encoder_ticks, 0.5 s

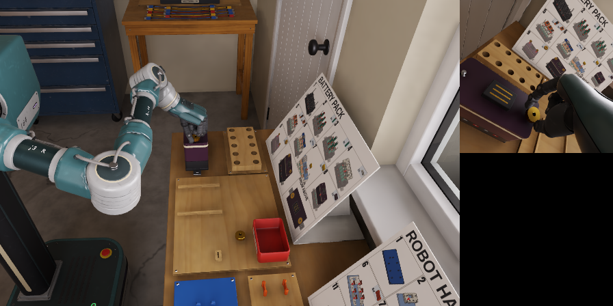R joints 78 20 -81 110 42 -94 81, 523 67 120, 3 -1 -100, 100 4 3, 1, tips 1 36 124, 30 59 125, 7 45 69, -10 41 62, -21 41 56. Torso joints 605. Camera 563 -749 758, 6 75 -65, 100 -6 2
2936,2280,1124,3297,2528,977,2973,1,1,36,124,30,59,125,7,45,69,-10,41,62,-21,41,56,605

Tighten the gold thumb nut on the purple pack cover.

2936,2280,1124,3297,2528,977,2974,0,10,41,124,25,53,123,7,45,68,-10,41,62,-22,41,55,605
